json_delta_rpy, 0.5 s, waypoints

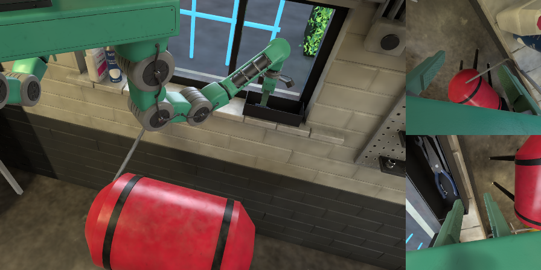R 108 -749 132, 0 0 -100, -79 62 0, 38. L 547 -57 217, 0 0 -100, 0 -100 0, 104. Base. Camera -645 -82 937, 60 -32 -73, -40 -91 7

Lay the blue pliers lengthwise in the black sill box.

{"done": true}
